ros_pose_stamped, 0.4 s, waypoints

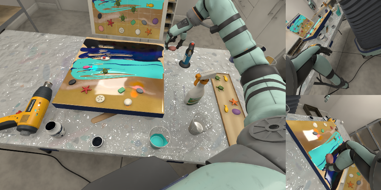R 502 -364 251, 8 -3 -100, 29 96 0, 18, tips 12 17 104, 13 60 105, 5 36 58. L 270 518 101, -7 -3 -100, -41 91 0, 81, tips 13 16 100, 18 -95 101, 3 -95 102. Base. Head -25 50. Camera 119 -32 609, 49 -27 -83, -42 -91 5
right_pose: {position: {x: 0.5024, y: -0.3639, z: 0.2508}, orientation: {x: 0.145, y: 0.988, z: -0.008, w: 0.043}}
right_gripper: {position: 0.0184}
right_thumb: {thumb_x: 0.0124, thumb_y: 0.0174, thumb_z: 0.1044}
right_index: {index_x: 0.0132, index_y: 0.0605, index_z: 0.1053}
right_middle: {middle_x: 0.0050, middle_y: 0.0364, middle_z: 0.0575}
left_pose: {position: {x: 0.2704, y: 0.5176, z: 0.1011}, orientation: {x: 0.210, y: -0.977, z: 0.007, w: 0.037}}
left_gripper: {position: 0.0806}
left_thumb: {thumb_x: 0.0131, thumb_y: 0.0162, thumb_z: 0.1001}
left_index: {index_x: 0.0177, index_y: -0.0951, index_z: 0.1010}
left_middle: {middle_x: 0.0034, middle_y: -0.0951, middle_z: 0.1025}
base: {forward: 0.0000, left: 0.0000, turn_left: 0.000}
head: {pan: -0.435, tilt: 0.874}

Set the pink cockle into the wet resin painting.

right_pose: {position: {x: 0.5149, y: -0.2071, z: 0.2324}, orientation: {x: 0.111, y: 0.992, z: -0.007, w: 0.059}}
right_gripper: {position: 0.0045}
right_thumb: {thumb_x: 0.0129, thumb_y: 0.0218, thumb_z: 0.1042}
right_index: {index_x: 0.0132, index_y: 0.0565, index_z: 0.1044}
right_middle: {middle_x: 0.0049, middle_y: 0.0364, middle_z: 0.0574}
left_pose: {position: {x: 0.2706, y: 0.5180, z: 0.1007}, orientation: {x: 0.210, y: -0.977, z: 0.008, w: 0.037}}
left_thumb: {thumb_x: 0.0128, thumb_y: 0.0167, thumb_z: 0.0998}
left_index: {index_x: 0.0181, index_y: -0.0950, index_z: 0.1014}
base: {forward: 0.0000, left: 0.0001, turn_left: 0.000}
head: {pan: -0.432, tilt: 0.873}
